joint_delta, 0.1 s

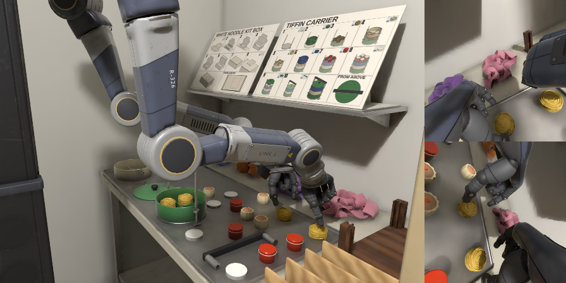R joints 12 11 -6 69 22 -43 -63, 541 -223 868, 22 -26 -94, 77 64 0, 32, tips 15 14 124, 15 79 125, 6 44 74, -10 41 66, -21 40 59. L joints -41 29 12 45 -20 -36 46, 541 -102 868, 0 -26 -97, -100 0 0, 37, tips 15 -11 124, 15 -83 125, 6 -43 75, -10 -40 66, -21 -39 59. Torso joints 780. Base. Camera -103 -690 1240, 54 81 -23, 83 -55 0

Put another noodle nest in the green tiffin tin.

R500500500500500500500501t500500500i500500500m500500500l499500499 L502505500478492517508500t500500500i500500500m500500499l500500500 B500500500
